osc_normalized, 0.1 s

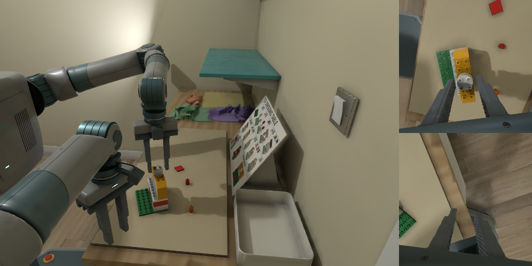R 462 -202 897, 0 0 -100, -56 -83 0, 36. L 529 43 925, 0 0 -100, 95 31 0, 44. Base. Camera 658 -642 1384, 1 90 -44, 100 0 2

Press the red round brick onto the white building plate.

[0.000, 0.000, 0.000, 0.000, 0.000, 0.000, 0.44, 0.062, 0.055, 0.050, 0.000, 0.000, -0.119, 0.31, 0.000, 0.000, 0.000]
